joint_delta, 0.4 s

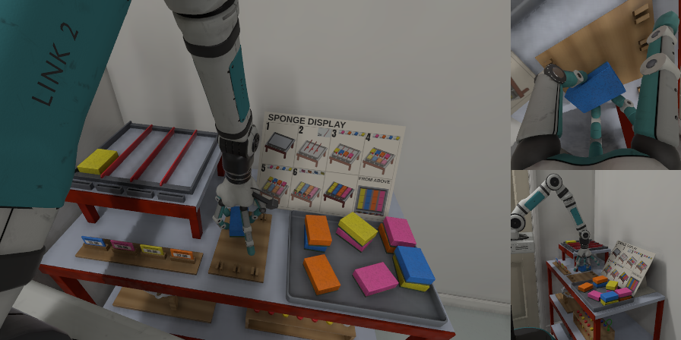R joints 1 39 117 0 25 -109, 517 -7 73, 0 0 -100, -31 95 0, 54, tips 0 -35 146, 106 -35 135, 21 28 146, -21 29 146, -106 -35 134. Torso joints 759. Base. Camera 99 -156 596, 76 20 -62, 29 -96 5

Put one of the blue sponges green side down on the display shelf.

R500492501500507500484t500502500i499500501m498498499r501498500l506502504 B500500500
